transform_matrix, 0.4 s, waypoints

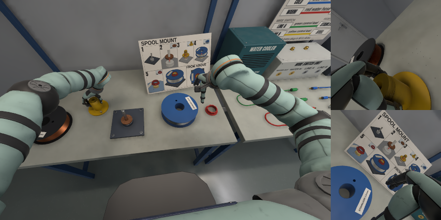R 462 -207 212, 0 0 -100, 100 0 0, 81, tips 13 -10 103, 18 89 104, 3 90 105. L 594 310 47, 0 -1 -100, 16 -99 1, 44, tips 13 -10 104, 20 -66 105, 5 -66 105. Base. Camera 117 -11 612, 56 -9 -82, -14 -99 1
right matrix: 0.000 1.000 -0.003 0.462 1.000 0.000 0.001 -0.207 0.001 -0.003 -1.000 0.212; gripper: 0.081; thumb: 0.013 -0.010 0.103; index: 0.018 0.089 0.104; middle: 0.003 0.090 0.105
left matrix: 0.987 0.158 -0.004 0.594 0.158 -0.987 -0.007 0.310 -0.005 0.006 -1.000 0.047; gripper: 0.044; thumb: 0.013 -0.010 0.104; index: 0.020 -0.066 0.105; middle: 0.005 -0.066 0.105
base: 0.000 0.000 0.000

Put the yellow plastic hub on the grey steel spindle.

right matrix: 0.000 1.000 -0.002 0.462 1.000 0.000 0.001 -0.207 0.001 -0.002 -1.000 0.213
left matrix: 0.988 0.157 -0.001 0.594 0.157 -0.988 0.001 0.310 -0.001 -0.002 -1.000 0.061; gripper: 0.029; thumb: 0.014 -0.030 0.101; index: 0.019 -0.054 0.103; middle: 0.005 -0.056 0.103
base: 0.000 -0.001 0.000
